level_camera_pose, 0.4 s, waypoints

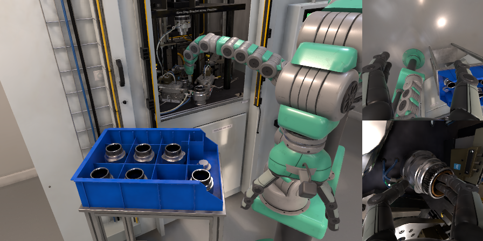R 12 570 1635, -16 88 44, -29 -47 83, 57, tips 0 -38 145, 12 36 146, -12 36 146. L 183 375 332, 0 100 0, -96 0 28, 126, tips 0 75 145, 12 -74 147, -12 -74 147. Camera 667, -2 47 88, 100 4 0
R503642659484588544471453583057t500500500i500500500m500500500 L546594333500600500404500528126t500500500i500500500m500500500

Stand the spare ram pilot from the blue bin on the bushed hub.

R503640659484588544471453583054t500502500i500499500m500499500
